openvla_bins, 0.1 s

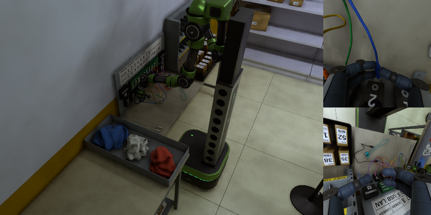R 271 -528 2275, -32 89 32, -20 27 -94, 22, tips 0 -20 130, 12 18 131, -12 19 130. L -167 -48 2164, -6 56 82, -53 68 -51, 3, tips 0 11 127, 12 -10 130, -12 -8 131. Base. Camera 1490, 1 -74 -67

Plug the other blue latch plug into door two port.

128 128 128 128 128 128 44 128 128 128 128 128 128 128 128 128 125 127 131 128 128 128 0 128 128 128 128 128 128 128 128 128 128 128 128
